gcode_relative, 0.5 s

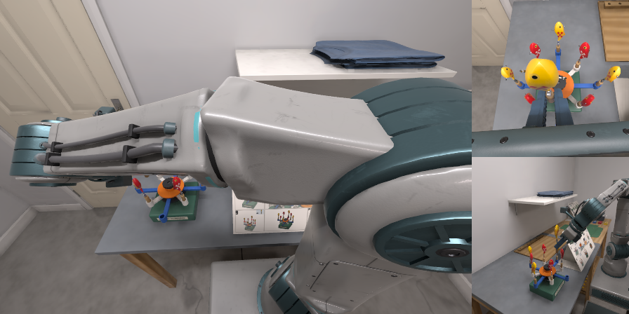R 312 375 294, 62 5 -79, 8 -100 0, 10. Base. Camera 5 146 616, 72 -4 -69, -5 -100 0

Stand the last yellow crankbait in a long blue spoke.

G91 G1 X-49.6 Y-7.4 Z-92.9 A0.1 B-0.3 C1.6 S6.6
